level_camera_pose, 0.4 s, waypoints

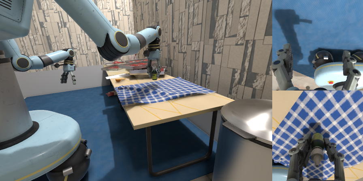R 94 179 783, 0 100 0, 88 1 -47, 28. L -531 250 1000, -11 97 -21, 88 0 -48, 104. Camera 582, -2 32 95, 100 7 0
R523545446500600500588501453028 L367562500489597479588500452104

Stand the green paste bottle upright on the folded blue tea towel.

R544547435500600501588500453019
